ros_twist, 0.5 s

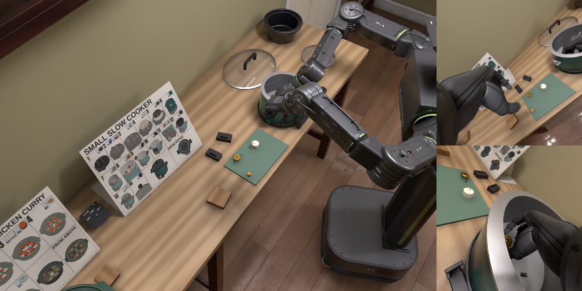R 544 -79 67, -1 16 -99, 100 8 0, 16, tips 6 19 105, 21 59 105, 5 38 59, -9 35 52, -18 34 47. L 563 199 320, -1 -1 -100, -87 49 0, 20, tips 13 -17 104, 13 -62 105, 6 -37 62, -9 -34 55, -19 -34 49. Base. Camera 568 1144 1399, 12 -59 -80, -98 -19 0

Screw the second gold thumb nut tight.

right_twist: {linear: {x: 0.000, y: 0.000, z: 0.000}, angular: {x: 0.00, y: 0.00, z: 0.00}}
right_gripper: {position: 0.000}
right_thumb: {thumb_x: 0.022, thumb_y: 0.024, thumb_z: -0.001}
right_index: {index_x: -0.014, index_y: -0.029, index_z: -0.007}
right_middle: {middle_x: 0.000, middle_y: 0.000, middle_z: 0.000}
right_ring: {ring_x: 0.000, ring_y: 0.000, ring_z: 0.000}
right_little: {little_x: 0.000, little_y: 0.000, little_z: 0.000}
left_twist: {linear: {x: 0.000, y: 0.000, z: 0.000}, angular: {x: 0.00, y: 0.00, z: 0.00}}
left_gripper: {position: 0.020}
left_thumb: {thumb_x: 0.000, thumb_y: 0.000, thumb_z: 0.000}
left_index: {index_x: 0.000, index_y: 0.000, index_z: 0.000}
left_middle: {middle_x: 0.000, middle_y: 0.000, middle_z: 0.000}
left_ring: {ring_x: 0.000, ring_y: 0.000, ring_z: 0.000}
left_little: {little_x: 0.000, little_y: 0.000, little_z: 0.000}
cmd_vel: {linear: {x: 0.000, y: 0.000}, angular: {z: 0.000}}
